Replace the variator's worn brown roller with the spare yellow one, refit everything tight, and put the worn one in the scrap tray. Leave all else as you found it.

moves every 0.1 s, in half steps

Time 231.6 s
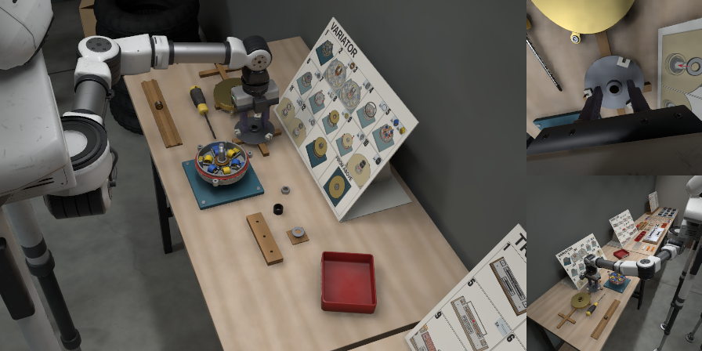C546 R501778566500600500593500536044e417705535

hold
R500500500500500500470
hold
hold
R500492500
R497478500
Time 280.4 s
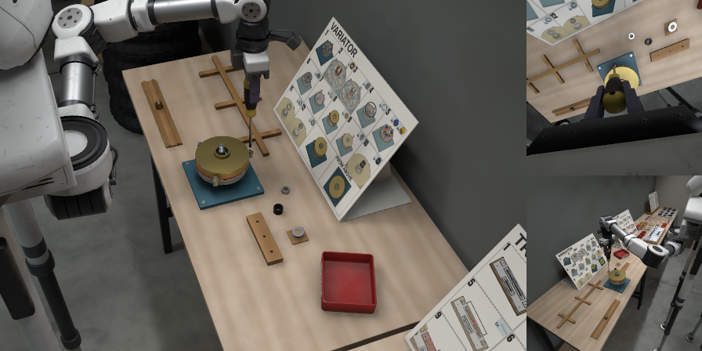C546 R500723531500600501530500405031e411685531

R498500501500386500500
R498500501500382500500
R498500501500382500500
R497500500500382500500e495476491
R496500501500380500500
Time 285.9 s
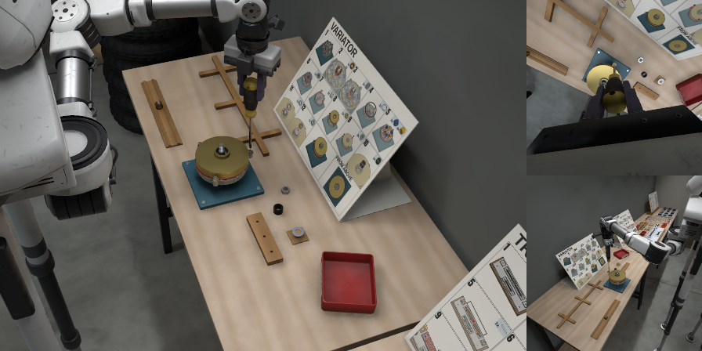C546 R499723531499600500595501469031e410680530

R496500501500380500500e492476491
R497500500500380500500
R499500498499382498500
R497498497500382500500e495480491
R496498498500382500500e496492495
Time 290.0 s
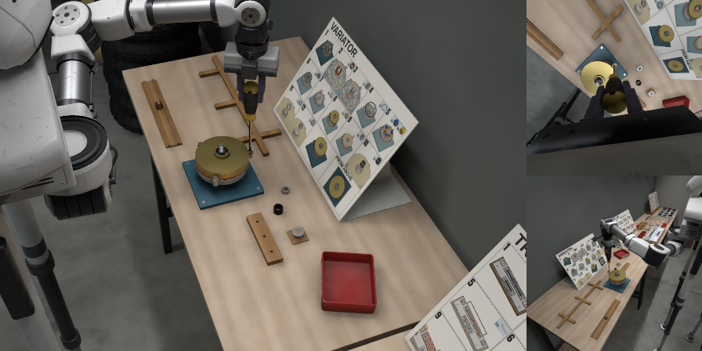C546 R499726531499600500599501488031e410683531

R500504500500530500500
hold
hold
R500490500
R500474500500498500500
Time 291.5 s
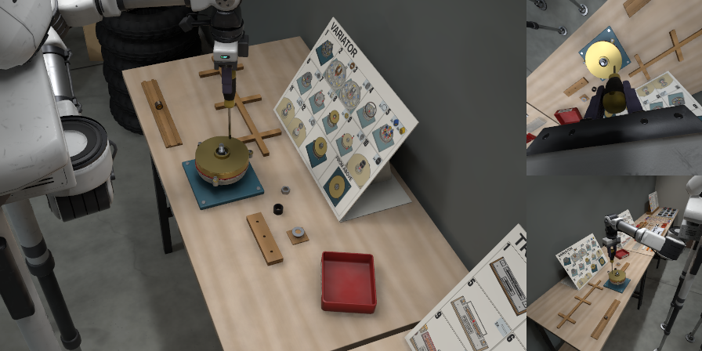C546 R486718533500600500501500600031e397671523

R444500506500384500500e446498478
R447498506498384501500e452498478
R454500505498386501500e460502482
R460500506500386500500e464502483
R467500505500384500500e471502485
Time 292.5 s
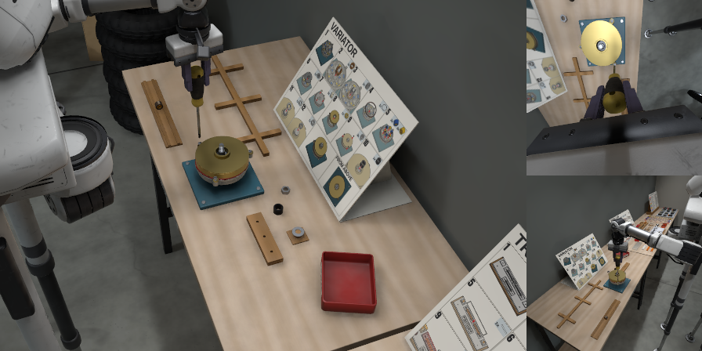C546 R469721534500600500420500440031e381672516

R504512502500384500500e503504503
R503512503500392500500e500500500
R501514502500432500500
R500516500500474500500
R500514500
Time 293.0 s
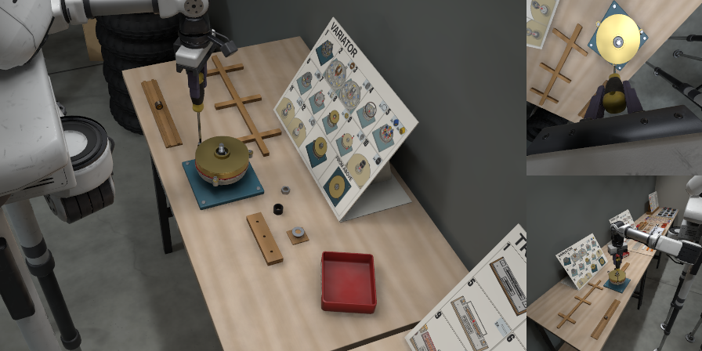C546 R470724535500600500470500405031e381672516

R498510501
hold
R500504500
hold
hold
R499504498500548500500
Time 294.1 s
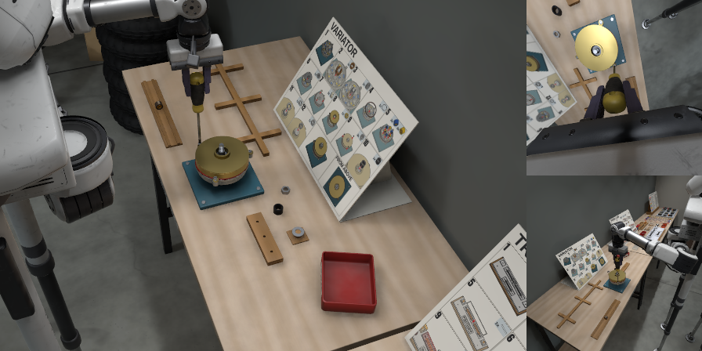C546 R469725535500600500404500472031e381682520

R497504500502620499500e494508500
R497504500502620499500e496504498
R497504503500620500500e495498497
R497504503500620500500e495498497
R498504504500620500500e496500498
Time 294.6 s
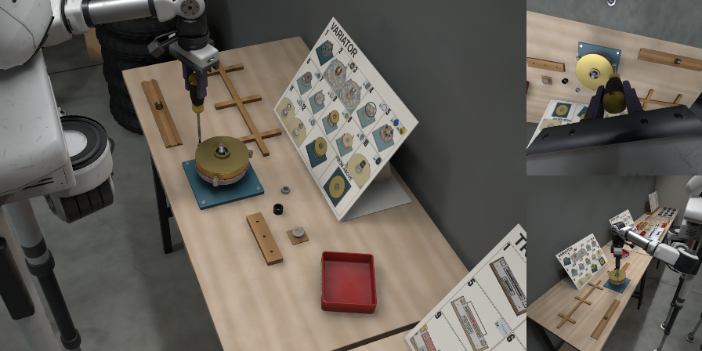C546 R468725535500600499438501579031e381682520

R500502503500620500500e500500500
R501504504500620500500e501510504
R501504502502620499500e500500500
R500504503502620499500e497504500
R500502503499620498500e497496497
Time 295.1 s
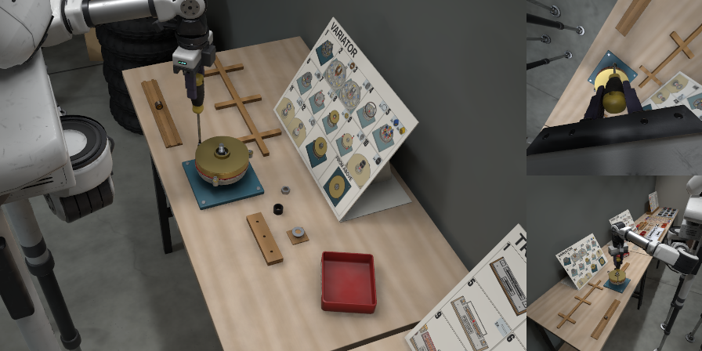C546 R468725535500600500541500591031e381682520

R501504504500620500500
R503504503500618500500e500500500
R503504503500618500500e501502502
R503504503500618500500e500500500
R503504500500618500500e501504502
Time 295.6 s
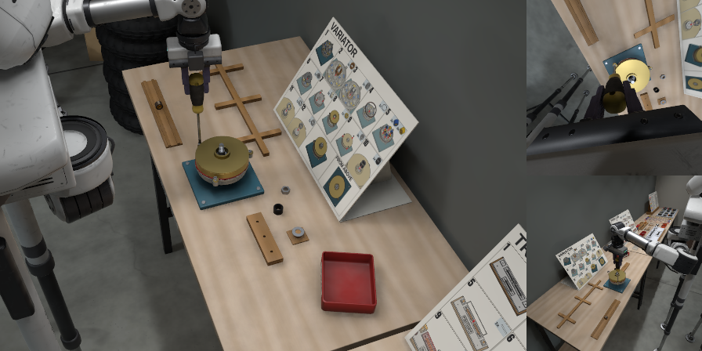C546 R469725536499600500600501506031e381683520

R503504500500618500500e499496498
R502504499500620500500e500498500
R502502499500620500500
R503502497500618500500
R503502497500610500500
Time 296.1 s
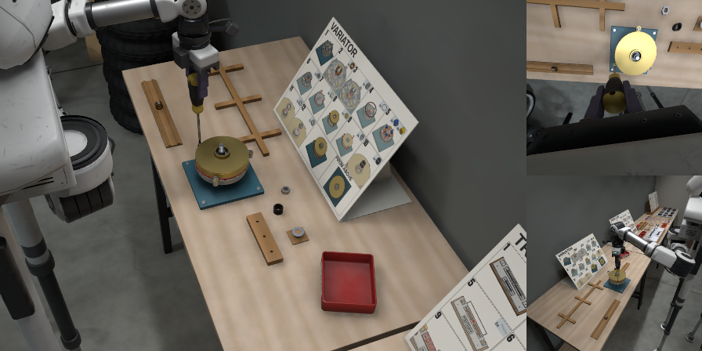C546 R469725535500600501553501415031e382686522

R502492499500570500500
R499482498500520500500
R499484498500456500500e495472491
R498494501500408500500e493458485
R498498504500386500500
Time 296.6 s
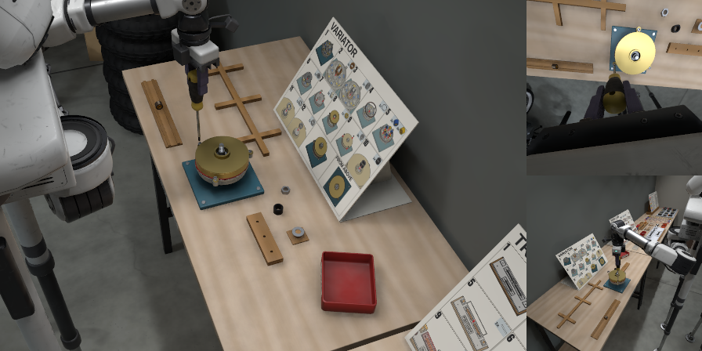C546 R469722535499600500571501430031e382684521

R498498504500382500500
R498498501500380500500
R497498500500380500500e495470485
R497498500502382499500
R497500500502382499500e495480488
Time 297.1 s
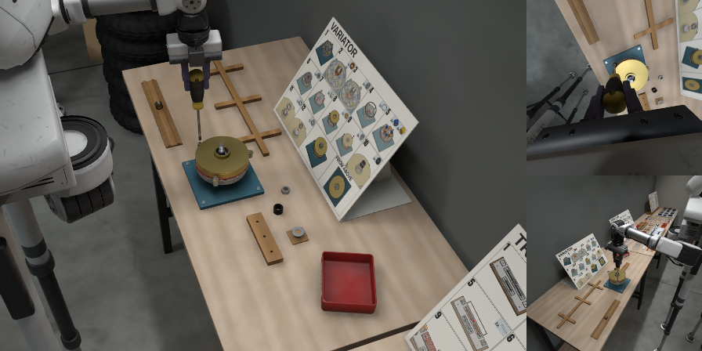C546 R469722536499600500595501530031e381674517

R497500500500380500500e499486493
R499500498499380498500e497496497
R499500498499382498500e496494495
R497500497500382500500e497504500
R497498497500382500500e499500498
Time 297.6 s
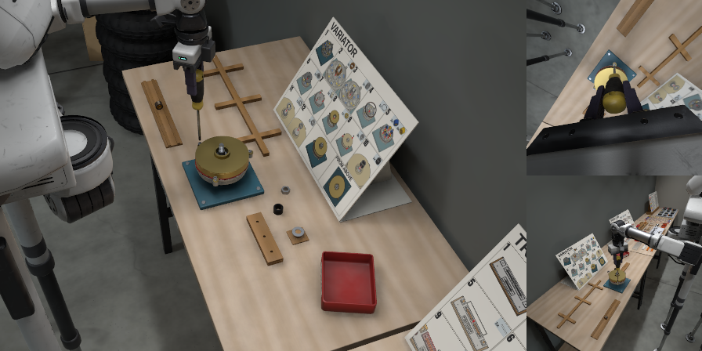C546 R468722536500600499517501599031e380672516

R500498497500382500500e498504501
R500498497500380500500e501504502
R502500496500380500500e503500500
R503500497500382500500e502494499
R503502497500382500500e502494499
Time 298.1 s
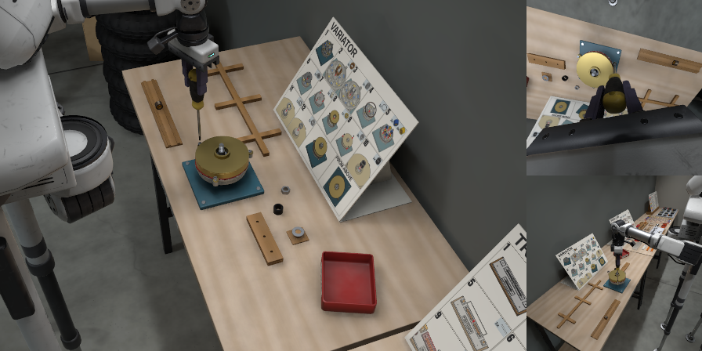C546 R468722535501600500420501561031e380672516

R502502499500382500500e503504503
R502502499500380500500e503500500
R503502500500380500500e504506505
R503504500500390500500
R503512500500430500500e500492497
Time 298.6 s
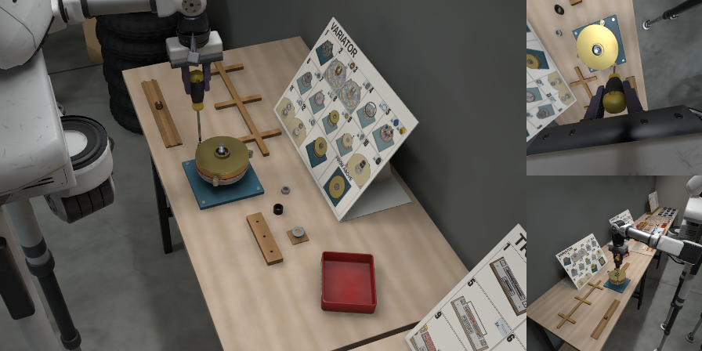C546 R469723534501600500407501463031e381672516

R502518499e501502502
R502514499500496500500
hold
hold
R498506501500548500500
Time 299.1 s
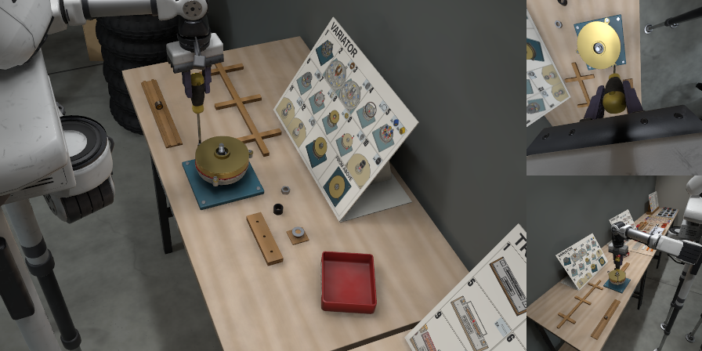C546 R469725534500600501408500461031e381672516

R498506501500596500500
R498506501500618500500
R498504501500620500500
R497504503499622498500e499536511
R498504504499622498500e498518504
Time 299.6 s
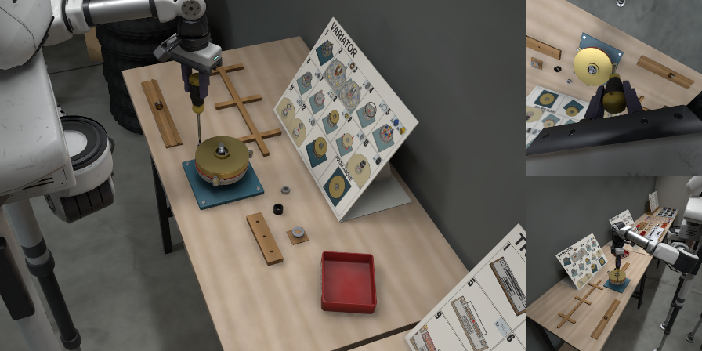C546 R468725535500600499421500562031e381682520

R498504504499620498500e498516504
R498504501502620499500e497504500
R500504503502622499500e497504500
R500504503499622498500e497496497
R501504504499622498500
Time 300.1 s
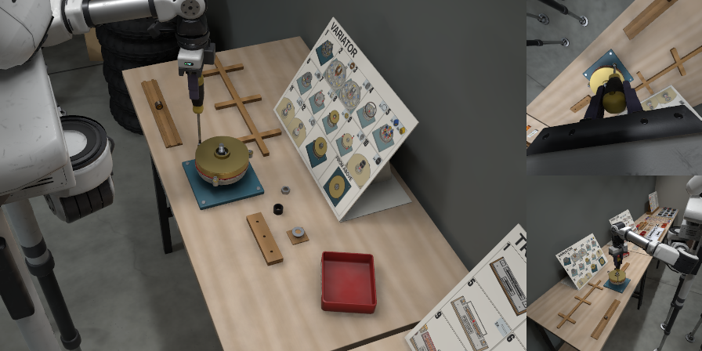C546 R468725535499600499518501598031e381682520

R501504502499620498500e500502500
R501504502500620500500e501504502
R501504502499622498500e497494497
R501504502499622498500e497504500
R501504502499622498500e500502500
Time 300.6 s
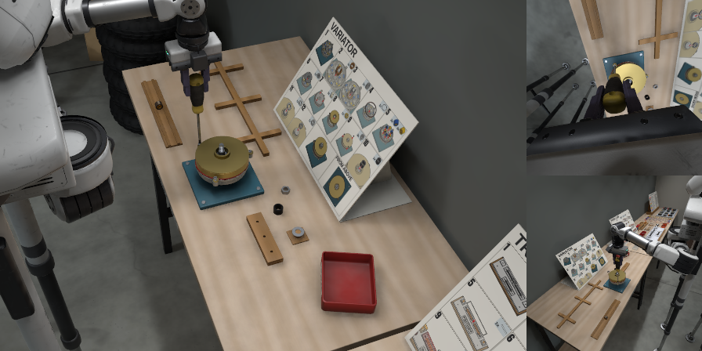C546 R468725536500600500596500529031e381682520

R503504500500622500500e501504502
R503504500500620500500e503506503
R503506500500620500500e501502502
R503506500498622501500
R502506499500622500500
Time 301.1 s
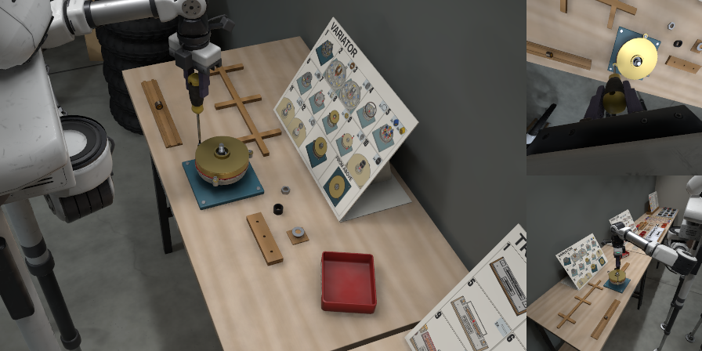C546 R469725536500600501570501428031e381684521

R500504500500612500500e505538512
R500494500500572500500
R500482500498522501500
R500482500500458500500
R498490501500408500500
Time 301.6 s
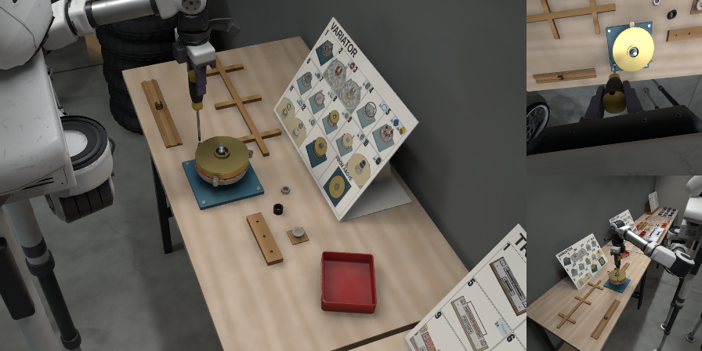C546 R469722536500600500555500416031e382686522

R497498503500386500500e491452481
R500500503500382500500
R498500501500382500500e495466485
R497500500500380500500
R499498498500380500500
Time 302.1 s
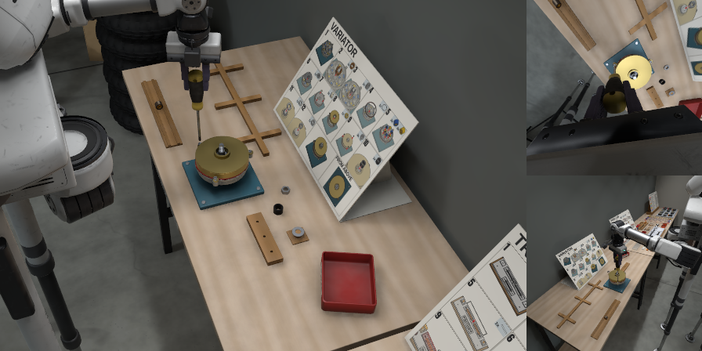C546 R469723536499600500600501499031e381676518

R499496498500382500500e498476489
R499498498500382500500e498490494
R497500497499382498500e494506500
R497500497500382500500e496496495
R497498497500380500500e499500498
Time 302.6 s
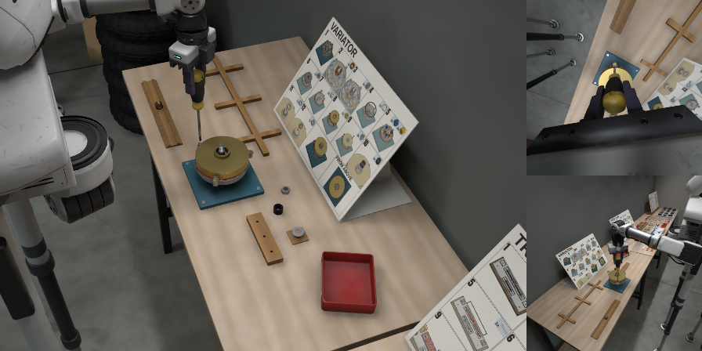C546 R468722536500600499548501588031e380672516

R500500497500380500500e499496498
R502500499500382500500e500504503
R500500497500382500500e501504502
R502500496500382500500e500500500
R502500496500380500500e501502502
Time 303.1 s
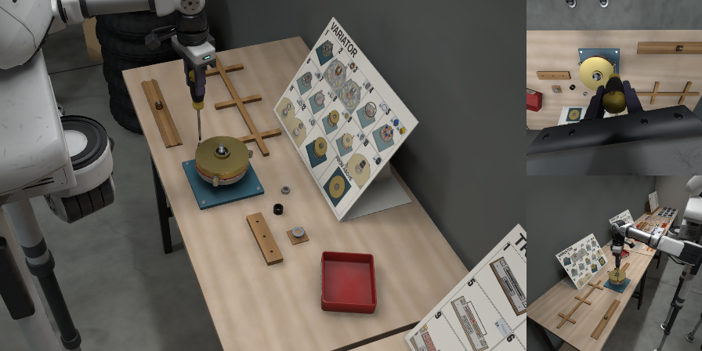C546 R468722535500600499436501576031e380673516

R503502497500380500500e503496500
R503502500500382500500e502490496
R503502500500382500500e503504503
R503502500500380500500e503504503
R503504500500388500500e504512507
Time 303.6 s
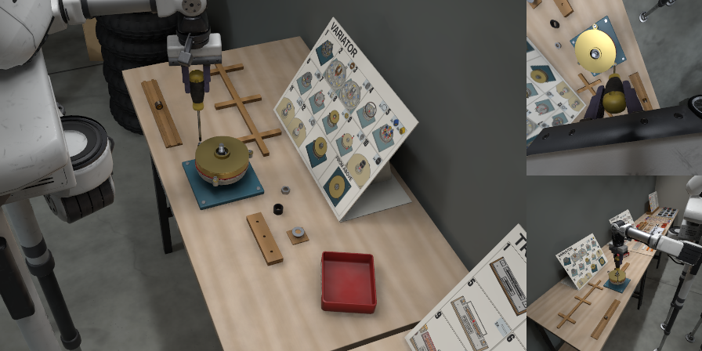C546 R469723534501600500402501478031e381673516

R501510502500430500500
R502518499500474500500
R499514498
hold
hold
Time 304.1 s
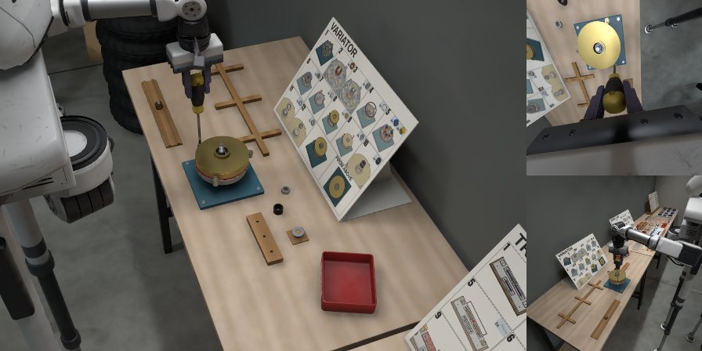C546 R469725534501600501409501458031e381674517

hold
R500504500498548501500
R498504501498598501500
R498504501500618500500
R498504501500620500500
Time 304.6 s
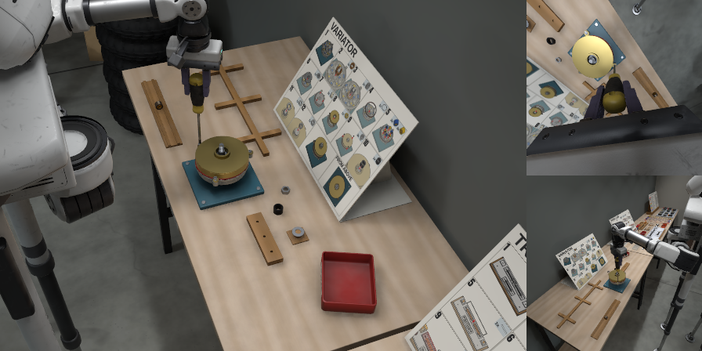C546 R469725534500600500403500522031e381680519

R500504503500622500500e500518506
R500504503499622498500
R497504503499620498500e495500497
R498504501500620497500e496504498
R500504503500620497500e493496495
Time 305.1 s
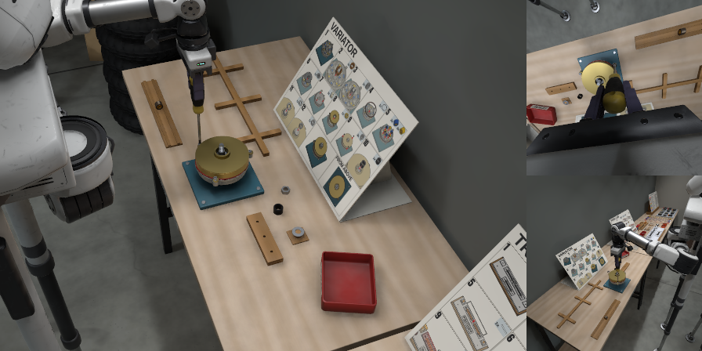C546 R468725535500600500475500597031e381683520

R500504503500622500500
R501504504499622498500e497504500
R501504504499622498500e497504500
R501504504499620498500e497494497
R501504504499620498500e500502500
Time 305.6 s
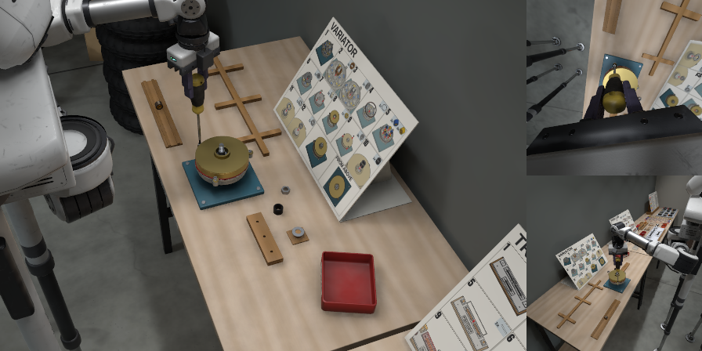C546 R468725536499600500574501567031e381682520

R503504503500620500500e498506501
R504504502500622500500e501502502
R503504500500622500500e501510504
R503504500499620498500e497502500
R503504500500620500500
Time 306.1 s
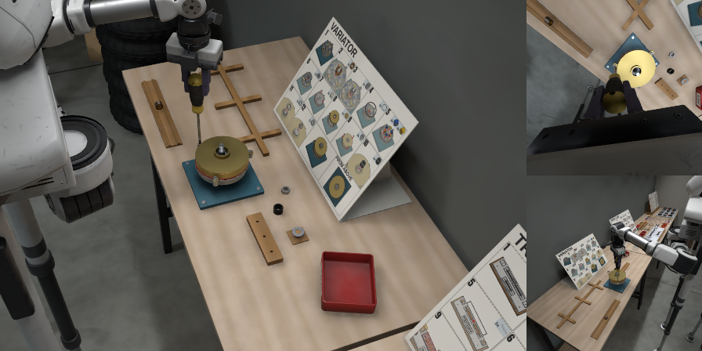C546 R469725536500600500594500465031e381683520

R503504500500620500500e500498500
R502504499500622500500e500502500
R502504499500614500500
R502492499500572500500
R501482502500520500500
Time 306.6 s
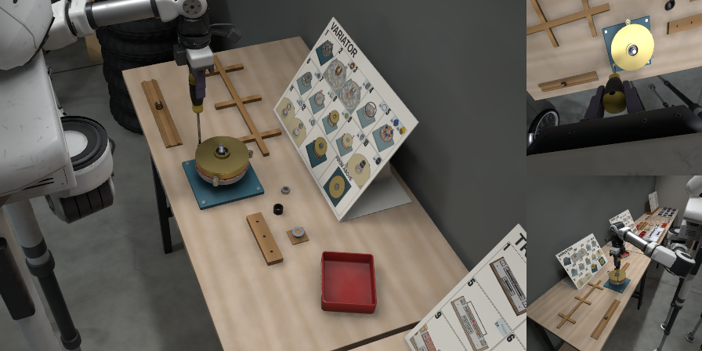C546 R469724536500600500535500406031e382686522

R500482503500458500500
R497492503500408500500e495458485
R497498503500386500500e493450480
R498498501500382500500e494464484
R497498500500380500500
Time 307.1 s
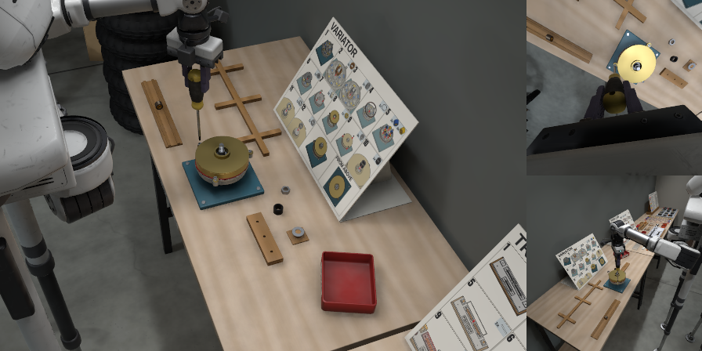C546 R469722536499600500590501456031e381677518

R497500500500380500500
R496500498500382500500e496482490
R497498497499382498500e495494494
R497500497500382500500e496506501
R497500497500382500500e496494495
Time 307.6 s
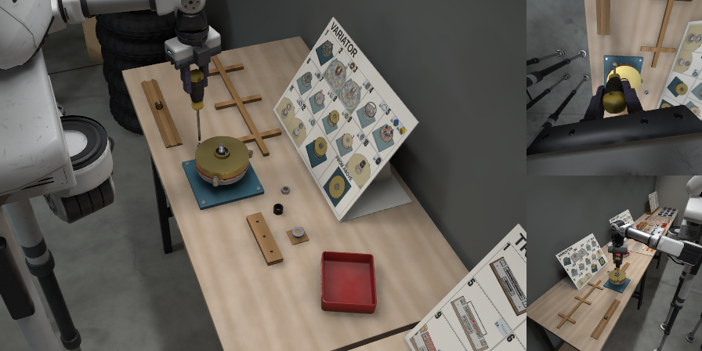C546 R468722536500600499580501560031e380673516

R499500496500382500500e499500498
R499500496500380500500e499500498
R502500496500380500500e500500500
R500498497500382500500e498504501
R502498499500382500500e500500500
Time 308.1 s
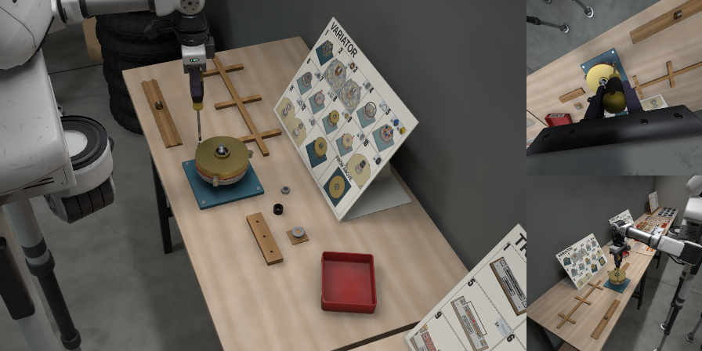C546 R468722535500600499474501597031e380672516

R502500499500380500500e500506503
R502502499501380502500e501500502
R503502497500382500500e503504503
R503500497500382500500e503492497
R503500500500382500500e504494499
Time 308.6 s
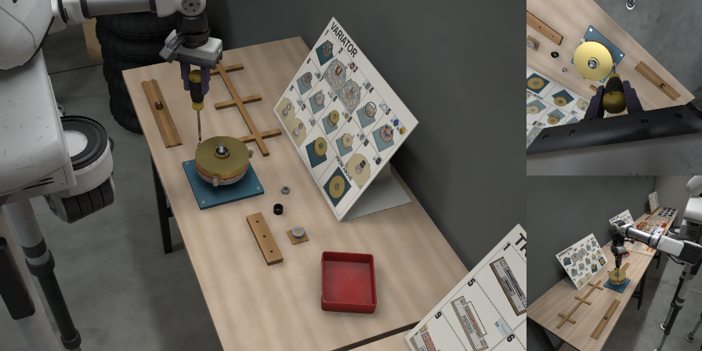C546 R468723534501600500405501532031e380672516

R504502502500380500500e503502503
R504504502500388500500e502506506
R503510500500430500500e502516509
R502516499500474500500e502526511
R500514500
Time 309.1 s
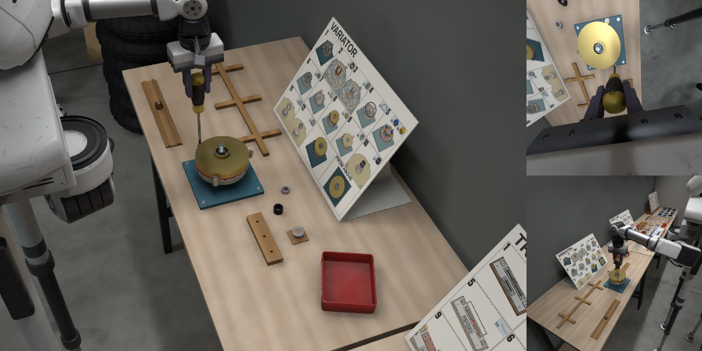C546 R469725534500600500409500458031e381675518

R500506500500500500500
hold
hold
R500504500500548500500
R498504501500598500500
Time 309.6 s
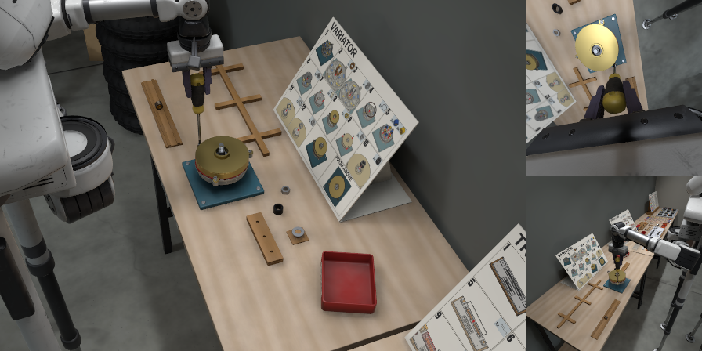C546 R469725534500600500402500480031e381677518

R498504501500618500500
R496504501499620498500e497522505
R496504501499620498500
R496504501502622499500e493506498
R498506501500622500500e496500498
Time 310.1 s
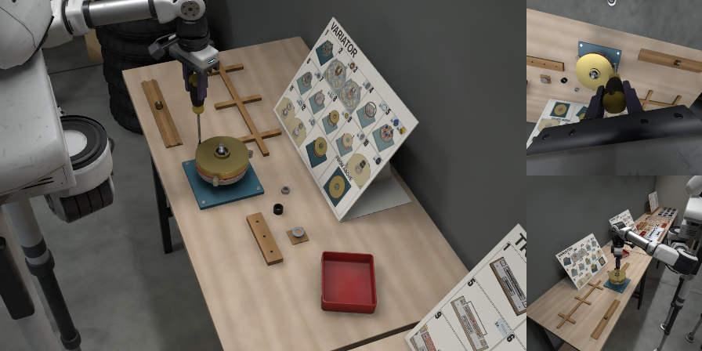C546 R468725534500600500437500578031e381683520

R500506503500620500500e497496497
R500506503500620500500e499500498
R500504503499620498500e498510501
R501504504499622498500e497504500
R501504504499622498500e497504500
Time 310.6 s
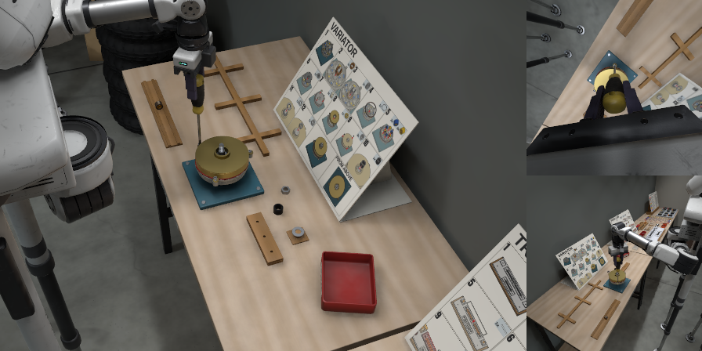C546 R468725535499600500539501592031e381683520

R500506503499620498500e495498497
R500506503499620498500
R501506502500622500500e500502500
R504506502500622500500e503506503
R503506500500620500500e499496498
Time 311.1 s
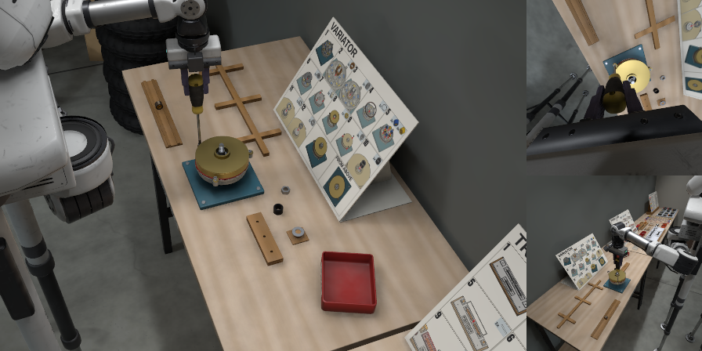C546 R468725536500600501600500508031e381683520

R503506500498620501500e503502503
R503504500498622501500e503496500
R504504499498622501500e501502502
R503506497498620501500
R503504497500612500500
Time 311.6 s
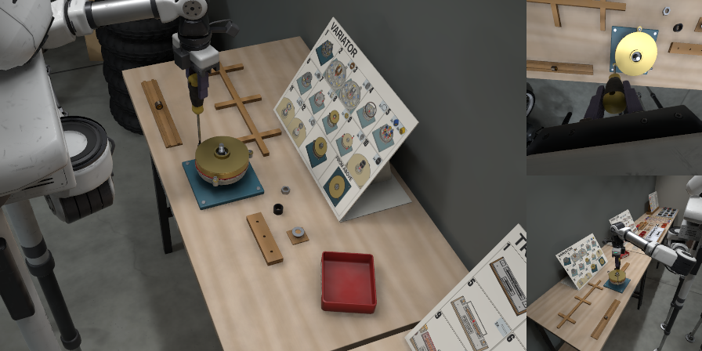C546 R469725535500600501554501416031e382684521

R502492499499574498500
R502480499497522500500
R500482500500458500500e498470491
R497492503500408500500e491456484
R494498502500386500500e490454479
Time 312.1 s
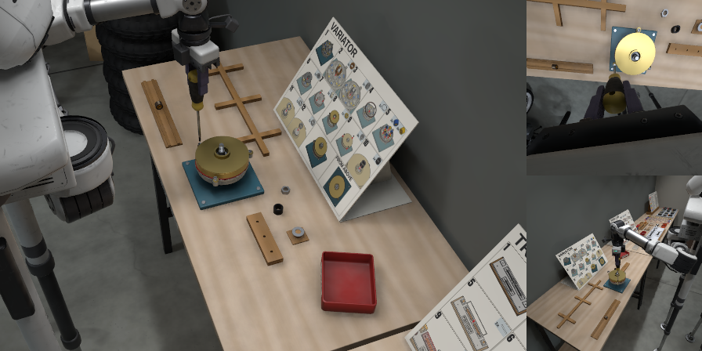C546 R469723536500600500571500430031e382682521

R496498501500382500500
R497500500500380500500e495470485
R497498500500380500500
R496500498500382500500
R496500498500382500500e495486491
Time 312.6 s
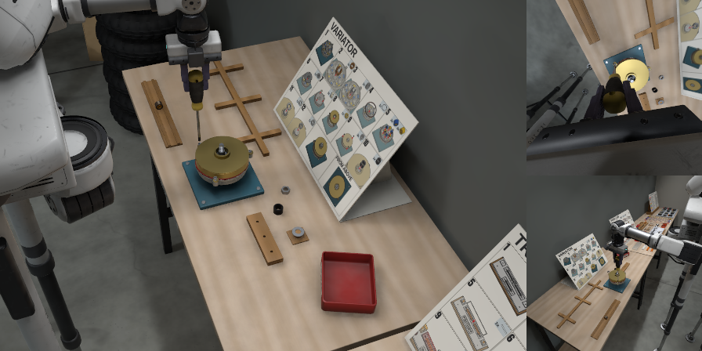C546 R468723536499600500595501531031e381672516

R497500500500382500500e496506501
R498500501500382500500e498504501
R499498498500380500500e498506501
R500498494502380499500e499498498
R502500496502382499500e498504501
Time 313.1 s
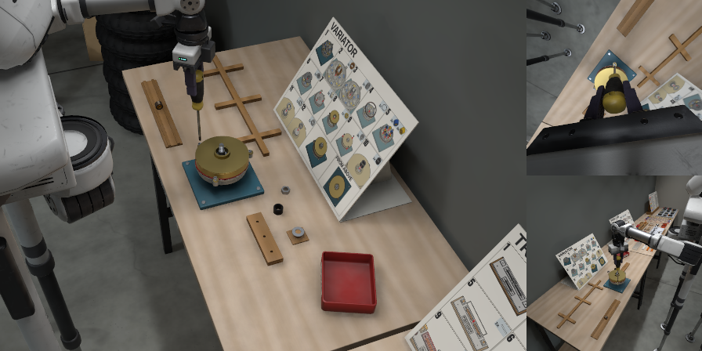C546 R468722535500600500517500599031e380673516

R502500499500382500500e500494497
R503502497499382498500e501502502
R503500497500380500500e503498500
R502500499500380500500e503504503
R502500499500382500500e503504503
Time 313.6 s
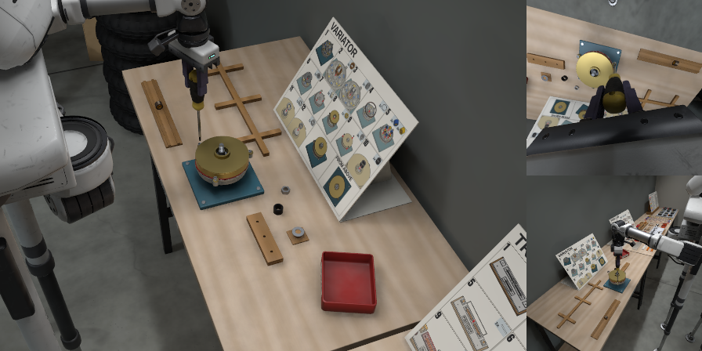C546 R468723535500600500420500560031e380673516

R503500500500382500500e503496500
R503502500500380500500e503492497
R503502500500380500500e503502503
R503504500500390500500e503502503
R501510502500430500500
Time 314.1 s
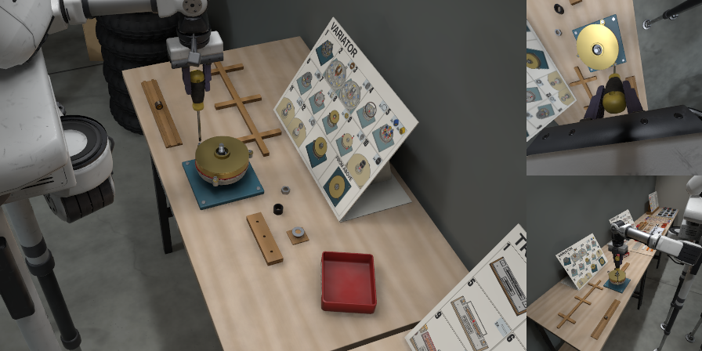C546 R469723535500600500405500470031e381673516

R500516500
R500512500500496500500
hold
hold
R500504500500548500500
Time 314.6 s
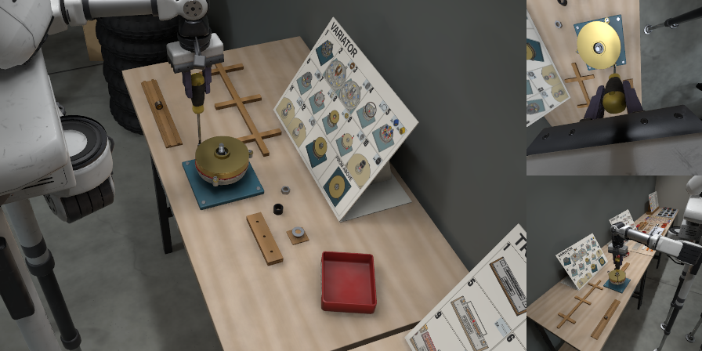C546 R469725535500600500408500462031e381673516

R500504500500596500500
R497504500500618500500
R497504500502620499500
R497504500502620499500e498536510
R498504501500620500500e498516504
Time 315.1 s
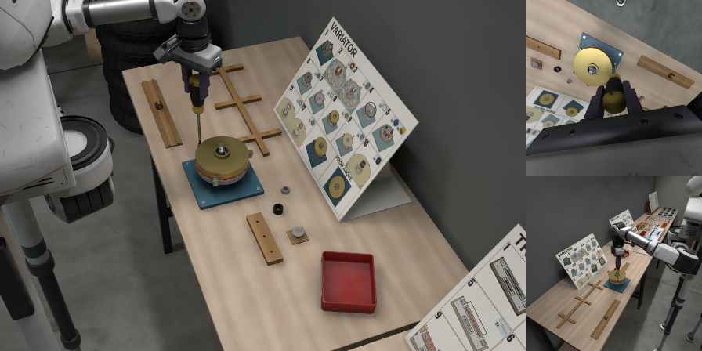C546 R468725534500600500421500562031e381682520

R497504503500622500500e496502498
R497504503499622498500e495500497
R497504503499620498500
R500504503500620500500e497502500
R500504503500620500500e500500500
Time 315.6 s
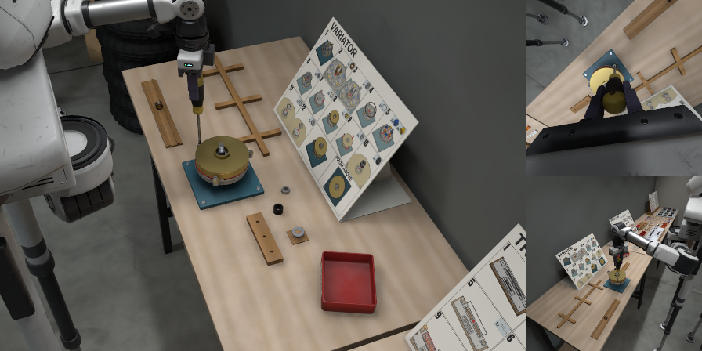C546 R468725535500600500518500598031e380683520

R500506503500620500500e497494497
R501506504500622500500
R503506503498622501500e500498500
R503504503498620501500e501502502
R501504502500620500500e500500500
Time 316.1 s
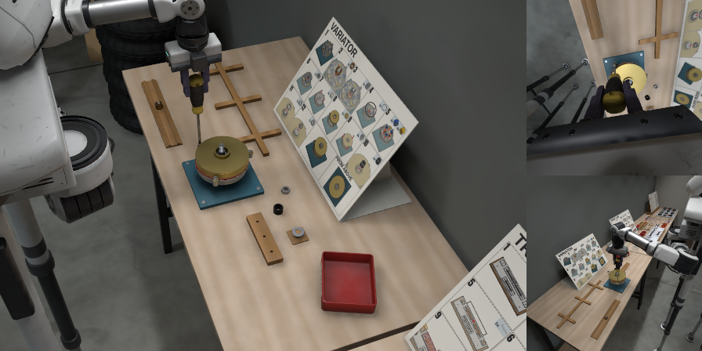C546 R468725536500600500596500529031e380683520

R501504502500620500500e501504502
R503504500498620501500e500496500
R503504500498622501500e504498502
R503504500498622501500
R502504499500620500500
